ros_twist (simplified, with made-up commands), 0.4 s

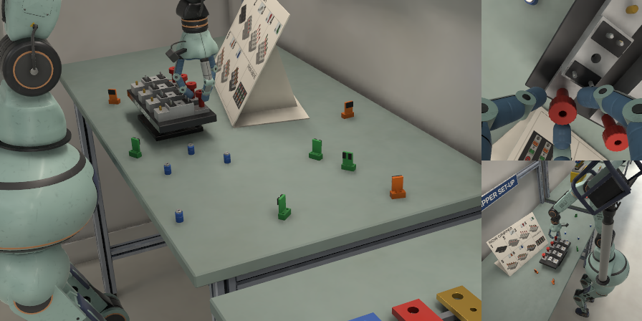R 350 7 109, 0 0 -100, -5 100 0, 33, tips 0 -25 147, 21 13 147, -21 12 147. Base. Camera -180 -1578 724, 33 84 -43, 92 -39 -6

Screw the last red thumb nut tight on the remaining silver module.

twist: {linear: {x: 0.001, y: 0.000, z: -0.004}, angular: {x: -0.02, y: 0.00, z: 1.46}}
gripper: {position: 0.021}
thumb: {thumb_x: 0.000, thumb_y: 0.016, thumb_z: 0.000}
index: {index_x: -0.012, index_y: -0.007, index_z: 0.000}
middle: {middle_x: 0.012, middle_y: -0.010, middle_z: -0.002}
cmd_vel: {linear: {x: 0.000, y: 0.000}, angular: {z: 0.000}}
